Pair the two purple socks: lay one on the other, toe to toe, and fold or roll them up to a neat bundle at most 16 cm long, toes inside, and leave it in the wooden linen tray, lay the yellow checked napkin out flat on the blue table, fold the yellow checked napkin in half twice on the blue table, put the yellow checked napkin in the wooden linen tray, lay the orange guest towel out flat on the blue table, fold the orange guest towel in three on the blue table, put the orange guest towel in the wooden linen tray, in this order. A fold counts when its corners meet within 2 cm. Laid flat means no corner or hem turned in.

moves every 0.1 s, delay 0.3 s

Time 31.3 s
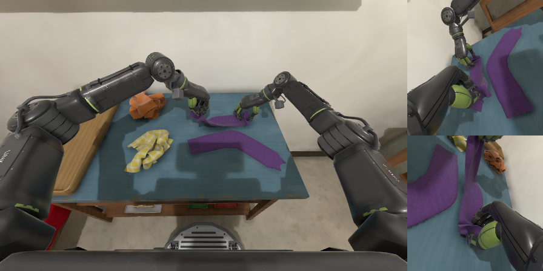C551 R553626377500600500402500520020t516534621i521567624m504571624r488569622l472571609e591573303 L500598355500600499407499463000t517453621i516441626m504448624r488450622l473448610e416560305 E500551

R498498499t500503499i500497500m500497500r500497500l500497500
R498498499t500503499i500497500m500497500r500497500
R498499499t500503500i500497500m500497500l500497500
Rr500498500
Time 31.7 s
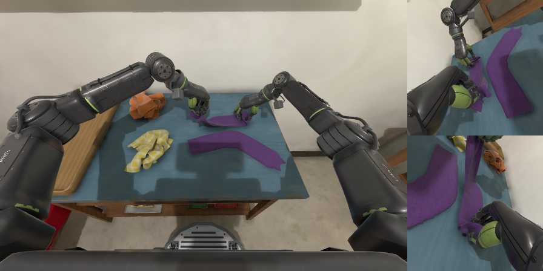C551 R553627377500600500402500520012t516538621i521563624m504567624r488565622l472567609e591573303 L500598355500600499407499463000t517453621i516441626m504448624r488450622l473448610e416560305 E500551

Rt500503500i500497500m500497500r500498500l500498500
Rt500503499i500497500r500497500l500498500
Rt500504499i500497500m500497500r500497500l500497500
Rt500503499i500497499r500497500
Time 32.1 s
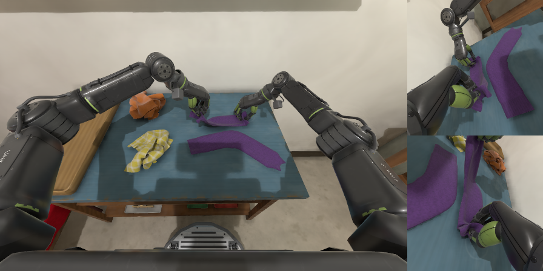C551 R552626378500600500402500520007t517540621i521561624m504564624r488562622l472564609e591573303 L500598355500600499407499463000t517453621i516441626m504448624r488450622l473448610e416560305 E500551

Rt499501500l500498500
R500499498t499499501i500499500r500498500l500498500
Rt499497501
Rt499496502i500501501
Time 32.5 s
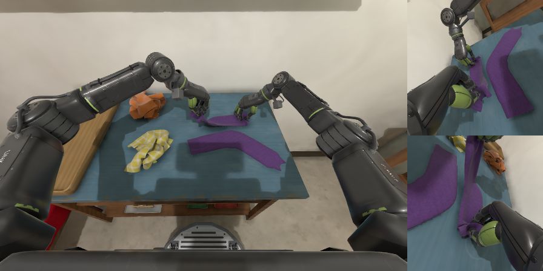C551 R552626378500600500402500520003t516542621i521559624m504562624r488558622l472561609e591573303 L500598355500600499407499463000t517453621i516441626m504448624r488450622l473448610e416560305 E500551

R500499499r500499500
Rt500496501l500499500
Rm500500501r500499500
Rt500501500m500499501
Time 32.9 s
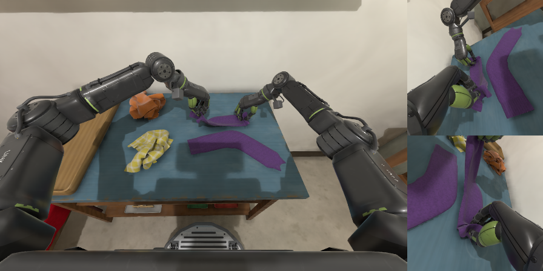C551 R552626378500600500402500520008t515537623i521559625m504561624r488557622l472559609e591573303 L500598355500600499407499463000t517453621i516441626m504448624r488450622l473448610e416560305 E500551

Rt500506499i500497499m500498500
R498499499t501511497i500495499m500497499
Rt501510497i500494499m500497499r500499500l501499500
R498499499t501508497i500495499m500497499r500498500
R498499499t501508497i499495498m500497499l500498500
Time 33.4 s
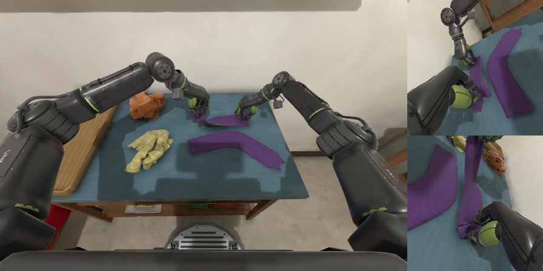C551 R552626378500600500402500520002t516541622i521557624m504560625r488556622l472558609e591573303 L500598355500600499407499463000t517453621i516441626m504448624r488450622l473448610e416560305 E500551

Ri499495498m500497499
Rr500499500
hold
hold
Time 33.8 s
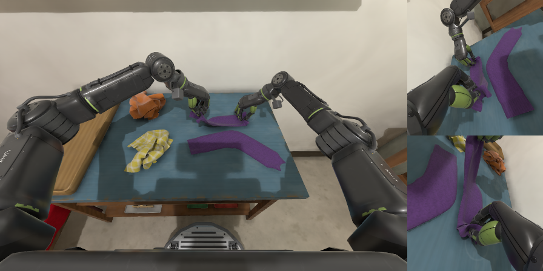C551 R552626378500600500402500520001t516541623i520557624m504559625r488554622l472556609e590573303 L500598355500600499407499463000t517453621i516441626m504448624r488450622l473448610e416560305 E500551

hold
R500491498
R500483496 L500500499500501500500
R500476495e510489499
R501474495
R501474494 L500499499501501500500
R501476492500501500500
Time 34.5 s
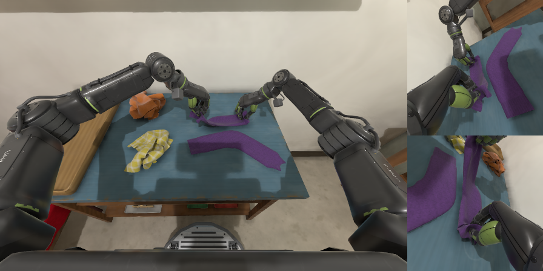C551 R552622377500600500402500520001t516541622i520557624m504559625r488554622l472556609e594570302 L500599355500600499407499464000t517453621i516441626m504448624r488450622l473448610e416560305 E500551

R502480488500506500500 L500500499500501499500
R505483483500511500500 L500500499500501499500
R508484476500514500500 L500500499500501500500
R511484470500514500500 L501500499
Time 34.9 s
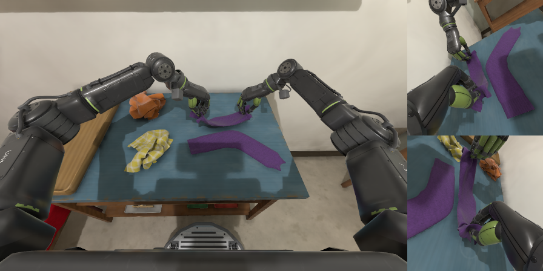C551 R552612374500600500402500522001t516541622i520557624m504559624r488554622l472556609e600567300 L500599355500600500406500465000t517453621i516441626m504448624r488450622l473448610e416560305 E500551

R513486465500514500500 L501500498500501500500
R513488463499514500500 L500500499500502500500
R512488463499513501500e530490467
R511488465500513501500 L499499499500501500500
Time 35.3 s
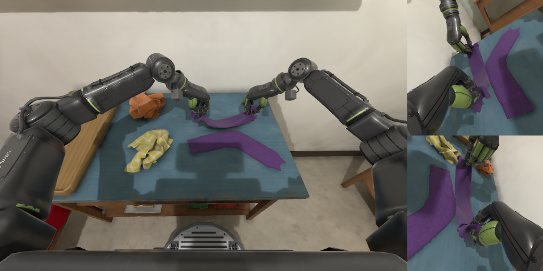C551 R557605362500600501410500544001t515542622i520557624m504559625r488554622l472556609e615566288 L500599355500600500406500466000t517453621i516441626m504448624r488450622l473448610e417561305 E500551

R510490470500514500500
R508492478499513500500 L500499499500501500500
R503495488499508500500
R500498496
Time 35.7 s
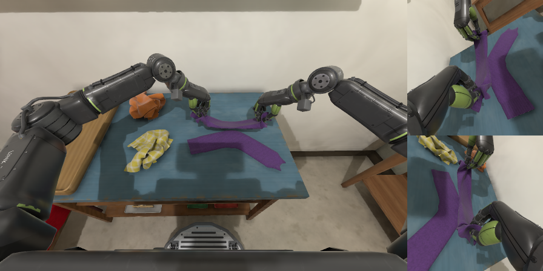C551 R562601349500600501419499559001t515542622i520557624m504559625r488554622l472556609e627562274 L500599355500600499405500468000t517453621i516441626m504448624r488450622l473448610e417561305 E500551

R499499499
hold
hold
hold
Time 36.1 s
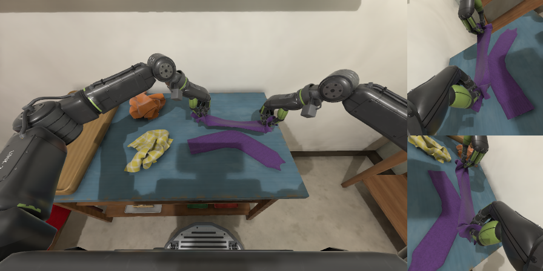C551 R564599344500600500426500567001t515542622i520557624m504559625r488554622l472556609e629561271 L500599356500600499405500469000t517453621i516441626m504448624r488450622l473448610e417561306 E500551

hold
R499505495 L499505497
R499511491 L499511494
R499515489 L500515491
R500516488 L500516491e496506497
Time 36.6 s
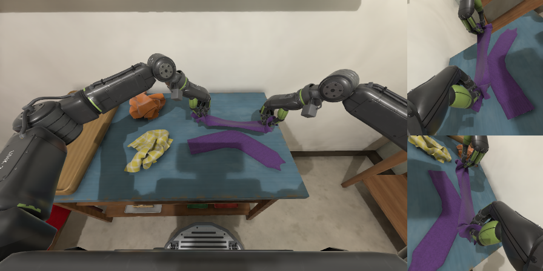C551 R564601343500600500426500567001t515542622i520557624m504559625r488554622l472556609e629561270 L500601355500600499405499469000t517453621i516441626m504448624r488450622l473448610e417562305 E500551

R500515488 L499517490
R499514489 L499515489
R499514489 L499514488
R498514489 L499514488
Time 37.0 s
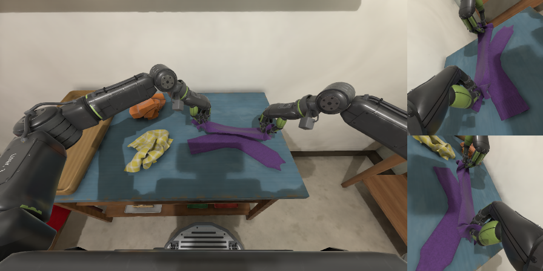C551 R564608339500600500426500567001t515542622i520557624m504559625r488554622l472556609e631562266 L501608351500600499405500469000t517453621i516441626m504448624r488450622l473448610e415564304 E500551

R499514489 L499514489
R499514490 L499514490
R500514490 L499513490
R499512491 L499512491
